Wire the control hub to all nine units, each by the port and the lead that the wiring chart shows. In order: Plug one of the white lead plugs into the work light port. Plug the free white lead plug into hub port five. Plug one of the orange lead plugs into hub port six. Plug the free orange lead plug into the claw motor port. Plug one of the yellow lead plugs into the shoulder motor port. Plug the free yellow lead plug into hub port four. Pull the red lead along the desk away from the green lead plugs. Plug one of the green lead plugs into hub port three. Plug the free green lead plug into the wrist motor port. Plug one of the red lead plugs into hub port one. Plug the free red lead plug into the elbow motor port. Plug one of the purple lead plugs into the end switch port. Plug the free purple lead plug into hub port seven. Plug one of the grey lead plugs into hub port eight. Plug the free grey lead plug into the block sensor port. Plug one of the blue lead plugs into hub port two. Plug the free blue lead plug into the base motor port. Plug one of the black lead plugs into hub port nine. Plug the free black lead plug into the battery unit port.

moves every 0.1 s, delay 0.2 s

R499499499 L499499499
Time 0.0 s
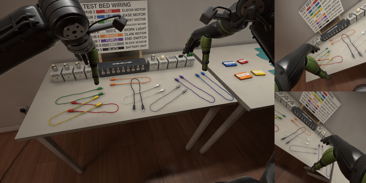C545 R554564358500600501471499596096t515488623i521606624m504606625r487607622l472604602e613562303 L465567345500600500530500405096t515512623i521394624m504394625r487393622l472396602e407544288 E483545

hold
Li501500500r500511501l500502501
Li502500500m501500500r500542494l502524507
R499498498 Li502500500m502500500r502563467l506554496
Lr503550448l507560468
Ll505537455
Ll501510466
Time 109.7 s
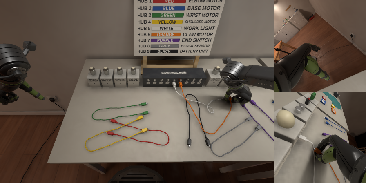C552 R619636345500600504599500486011t515532625i524558626m506559625r490540566l478539559e621553284 L395603324500600503600500500096t515512623i523394624m506394625r490460566l479461560e374538265 E500552

Rt500500499m500496500
Rt500504499i499497499m500500499
Rt501515496i499492498m499497498r500500499l501500499
Rt502525492i498487496m499493496r500500497l501500497
Rt504530488i497484494m499488494
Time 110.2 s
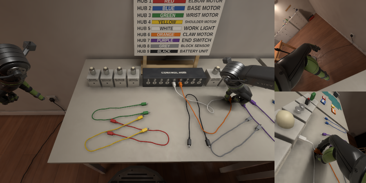C552 R619636345500600504599500486009t515532625i523557626m506556625r490540566l478539559e621553284 L395603324500600503600500500096t515512623i523394624m506394625r490460566l479461560e373538265 E500552

Rr500500497l501500497
Rm499488494r500500497
Rt504529487i497484493m499488494l500500498
Rr500500497l500500498
hold
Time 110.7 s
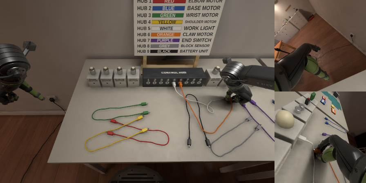C552 R619636345501600504599500486006t514535624i524556626m505555624r490540561l479539555e621554284 L395603324500600503600500500096t515512623i523394624m506394625r490460566l479461560e373538265 E500552

Rr500501497l500501498
hold
hold
Rm500487494r500501498l500501499
hold
R499496500
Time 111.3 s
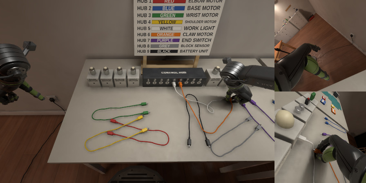C552 R619636345500600504599500486005t514535624i524556626m505555625r490541557l478541552e621554285 L395603324500600503600500500096t515512623i523394624m506394625r490460566l479461560e373538265 E500552

R499490500r500501499l500501499
R499481499501499500500
R497474497501497500500
R492469494503493500500e509486485
R484467490505488500500e510486482
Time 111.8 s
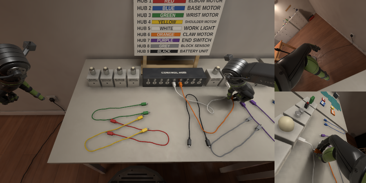C552 R618629345500600505599500488005t514535624i524556626m505555625r490542556l478542551e623551282 L395603324500600503600500500096t515512623i523394624m506394625r490460566l479461560e373538265 E500552

R478473487505486500500
R474484485504487500500
R477495487503490500500
R483506491502493500500
R490512494
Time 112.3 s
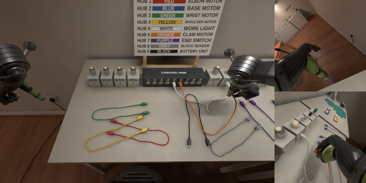C552 R606618339499599514599500512005t514535624i524556626m505555625r490542556l478542551e628547274 L395603324500600503600500500096t515512623i523394624m506394625r490460566l479461560e374538265 E500552

R496512497501499501500
R499508499
hold
R500499499
hold
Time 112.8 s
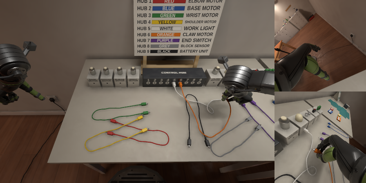C552 R604623338498599514599501514005t514535624i524556626m505555625r490542556l478542551e627549274 L395603324500600503600500500096t515512623i523394624m506394625r490460566l479461560e373538265 E500552

hold
hold
hold
hold
R500502506498502499500
R500505513497505499500
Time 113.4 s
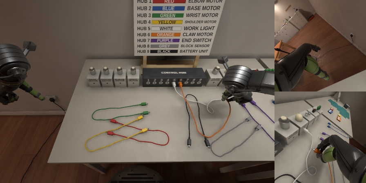C552 R604623338497599514599501514005t514535624i524556626m505555625r490542556l478542551e627549274 L395603324500600503600500500096t515512623i523394624m506394625r490460566l479461560e373538265 E500552

R500507518495508500500
R500507521494510500500
R499507522493510499500
R499506521493510499500
R500505518495508500500
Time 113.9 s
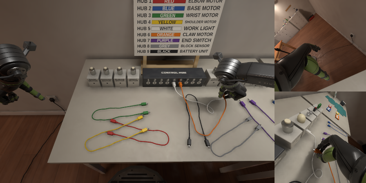C552 R604627346500600506600500500005t514535624i524556626m505555625r490542556l478542551e618550288 L395603324500600503600500500096t515512623i523394624m506394625r490460566l479461560e374538265 E500552

R500504516497506501500
R500502512498504500500
R500501508
R500500504
hold
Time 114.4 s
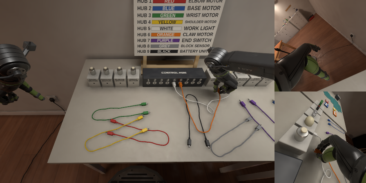C552 R604630355500600498599499488005t514535624i524556626m505555625r490542556l478542551e610552297 L395603324500600503600500500096t515512623i523394624m506394625r490460566l479461560e373538265 E500552

hold
hold
R501499503
R501499507500500501500
R501500508
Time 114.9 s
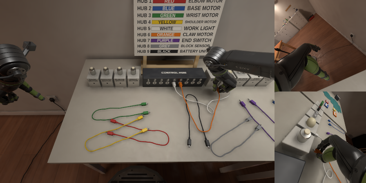C552 R604630357500600498599499488005t514535624i524556626m505555625r490542556l478542551e610552297 L395603324500600503600500500096t515512623i523394624m506394625r490460566l479461560e373538265 E500552

R500500507
R500499504
R500498502
R500498502
R500499502
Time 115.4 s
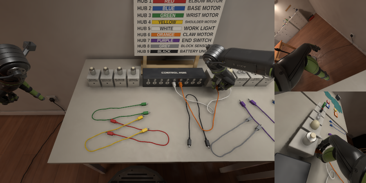C552 R604630360499600498599500488005t514535624i524556626m505555625r490542556l478542551e608553299 L395603324500600503600500500096t515512623i523394624m506394625r490460566l479461560e374538265 E500552

hold
R501499501
R500499502
R500499502
hold
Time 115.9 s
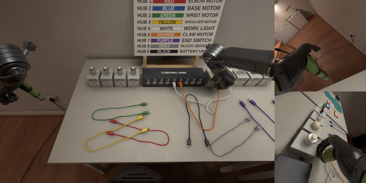C552 R604630361499600497599500488005t513536624i524556626m505555625r490542556l478542551e607553300 L395603324500600503600500500096t515512623i523394624m506394625r490460566l479461560e373538265 E500552

hold
R498499502500504500500
R497498504499507500500
R497498504499505500500
R498498505500503500500
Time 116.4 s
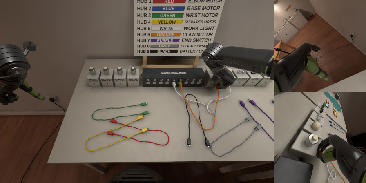C552 R604630362499600496599500483005t513536624i524556626m505555625r490542556l478542551e604554302 L395603324500600503600500500096t515512623i523394624m506394625r490460566l479461560e373538265 E500552

R498498505
R498498506
R498498507
R498498508
R498498509
